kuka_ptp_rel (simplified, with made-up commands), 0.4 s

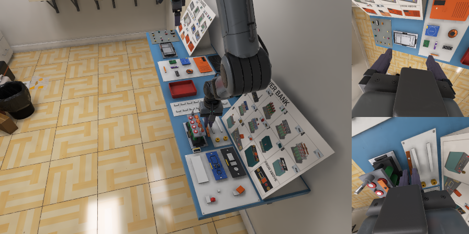R joints -14 42 -54 92 -16 -48 14, 124 -238 867, -1 1 -100, 88 -48 -1, 11. L joints -24 29 -12 125 5 -90 -7, 325 329 1114, 20 30 -93, -41 -84 -36, 94. Torso joints 757. Base. Camera -364 -709 1622, 37 57 -73, 83 -55 0

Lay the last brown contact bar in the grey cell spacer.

R: PTP_REL {A1 0.02, A2 -0.08, A3 -0.07, A4 -0.26, A5 0.14, A6 0.18, A7 -0.12}
L: PTP_REL {A1 -0.01, A2 -0.01, A3 0.05, A4 0.01, A5 -0.01, A6 -0.01, A7 -0.04}
